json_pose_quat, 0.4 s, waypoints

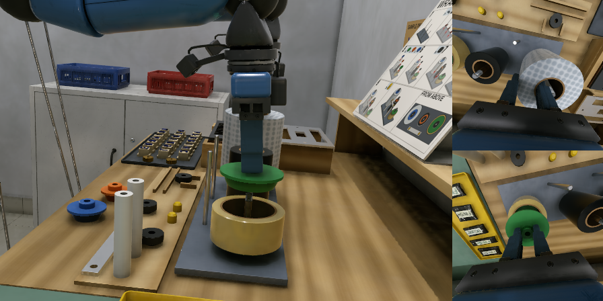R 535 -283 150, 10 0 -99, 0 100 0, 25. L 535 -47 165, 0 3 -100, 0 100 3, 37. Base. Camera 525 -860 303, -5 97 -24, 99 7 8
{"right": {"position": [0.535, -0.283, 0.150], "rotation": [0.052, -0.001, 0.999, 0.002], "gripper": 0.025}, "left": {"position": [0.535, -0.047, 0.165], "rotation": [0.001, -0.001, -1.000, -0.017], "gripper": 0.037}, "base": [0.000, 0.000, 0.000]}

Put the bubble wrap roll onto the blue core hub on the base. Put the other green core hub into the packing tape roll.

{"right": {"position": [0.535, -0.282, 0.151], "rotation": [0.056, -0.001, 0.998, -0.002], "gripper": 0.000}, "left": {"position": [0.535, -0.047, 0.157], "gripper": 0.027}, "base": [0.000, -0.001, 0.000]}
